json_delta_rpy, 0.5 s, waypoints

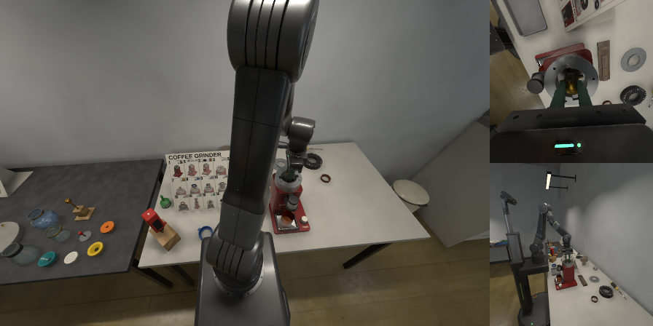R 365 -232 253, 1 0 -100, 99 -15 1, 21. Base. Camera -89 -7 817, 69 -6 -73, -8 -100 0

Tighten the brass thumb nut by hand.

{"arm": {"position": {"x": -0.1, "y": -0.4, "z": 0.4}, "rotation": {"roll": 0.0, "pitch": 0.0, "yaw": -61.5}, "grip": 0.16}, "base": {"forward": -0.1, "left": -0.1, "turn_left": 0.0}}
